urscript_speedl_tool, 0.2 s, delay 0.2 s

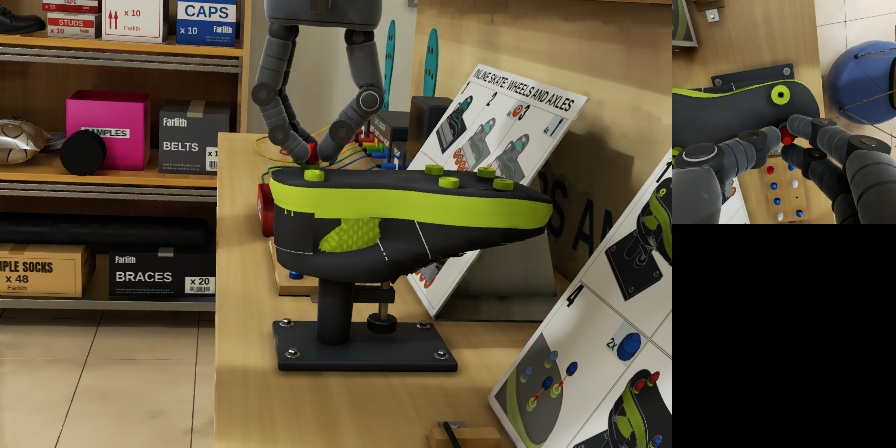R -12 145 853, 0 100 0, -100 0 9, 2, tips 0 -14 177, 15 12 177, -15 8 177. Base. Camera 359, 2 26 97, 100 -7 0

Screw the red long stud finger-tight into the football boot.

speedl(in_tool([0.006, -0.003, 0.001, -0.01, -0.01, 1.83]), a=5)
rq_move(255)
set_thumb([0.000, 0.000, 0.000])
set_index([0.000, 0.000, 0.000])
set_middle([0.000, 0.000, 0.000])
set_base([0.000, 0.000, 0.00])
